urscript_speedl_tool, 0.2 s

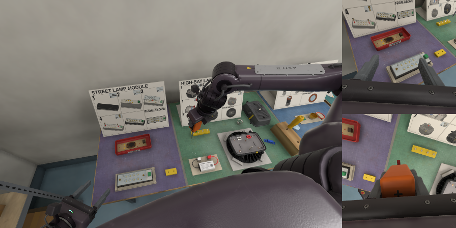R 111 539 361, -12 97 20, 85 0 52, 42. L -280 606 100, 29 50 81, 94 0 -33, 77. Base. Head -22 53. Camera 818, 0 80 60, 100 0 0

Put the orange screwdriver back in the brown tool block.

speedl(in_tool([-0.047, 0.234, -0.022, -0.17, 0.00, 0.72]), a=5) # right
rq_move(182) # right
speedl(in_tool([0.000, 0.000, 0.000, 0.00, 0.00, 0.00]), a=5) # left
rq_move(76) # left
set_base([0.000, 0.000, 0.00])
set_head([0.00, 0.00])
